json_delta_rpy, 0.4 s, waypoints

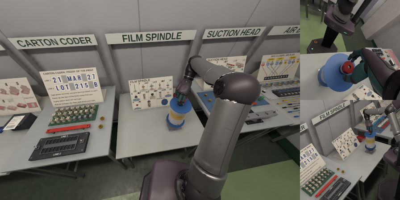R 496 62 336, 0 0 -100, -94 33 0, 54, tips 15 12 125, 24 81 126, 6 81 125, -10 40 66, -21 39 59. Base. Head 13 48. Camera 19 171 825, 65 15 -74, 22 -98 0

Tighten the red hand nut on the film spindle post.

{"arm": {"position": {"x": 0.2, "y": -0.2, "z": 0.1}, "rotation": {"roll": -0.1, "pitch": 0.1, "yaw": -2.1}, "grip": 0.26, "thumb": {"thumb_x": 0.0, "thumb_y": 12.0, "thumb_z": 0.0}, "index": {"index_x": 0.0, "index_y": -10.4, "index_z": 0.1}, "middle": {"middle_x": 0.0, "middle_y": -9.8, "middle_z": -0.2}, "ring": {"ring_x": -0.1, "ring_y": 0.1, "ring_z": -0.5}, "little": {"little_x": 0.3, "little_y": 0.0, "little_z": 0.0}}, "base": {"forward": 0.0, "left": 0.1, "turn_left": 0.0}, "head": {"pan": -0.1, "tilt": 0.0}}
